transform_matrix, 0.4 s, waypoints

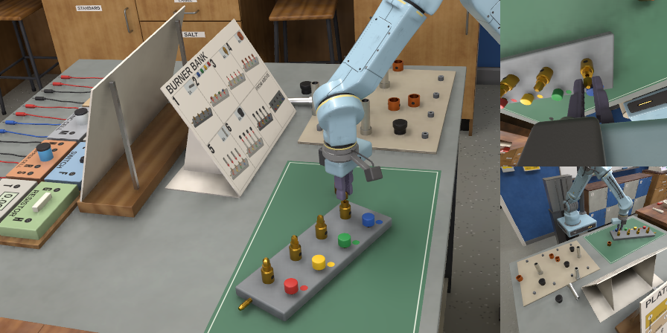R 506 200 87, 0 0 -100, -43 -90 0, 12. Base. Camera 261 1320 860, 31 -80 -52, -95 -30 -11
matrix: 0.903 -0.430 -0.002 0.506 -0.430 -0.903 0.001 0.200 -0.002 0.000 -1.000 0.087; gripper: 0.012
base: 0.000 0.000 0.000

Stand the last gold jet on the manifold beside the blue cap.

matrix: 0.903 -0.430 -0.002 0.506 -0.430 -0.903 0.001 0.200 -0.002 0.000 -1.000 0.084; gripper: 0.006
